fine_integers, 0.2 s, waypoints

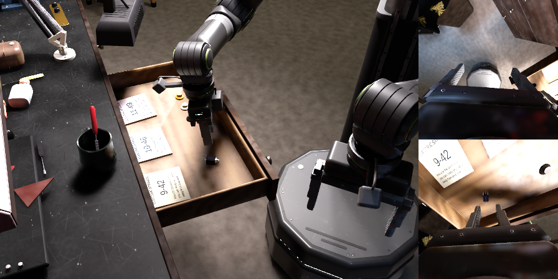R 379 -357 88, -3 15 -99, -93 -36 -3, 34. L 600 -14 245, 0 0 -100, 0 -100 0, 110. Camera 1065 -46 807, -65 -29 -70, -41 91 0
37881,-35707,8810,-24964,17095,1677,3441,60010,-1366,24498,-31398,-10,36,11000

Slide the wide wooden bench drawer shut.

37455,-35828,10127,-25585,16867,1129,3441,60014,-1366,24500,-31407,-11,17,11000
